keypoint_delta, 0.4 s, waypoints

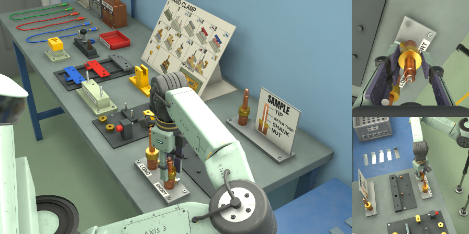R -9 699 765, 0 100 0, -53 0 -85, 34. Base. Camera 1633, 1 57 82, 100 -1 0

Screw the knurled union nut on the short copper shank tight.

R500500500491500456508500545 B500500500
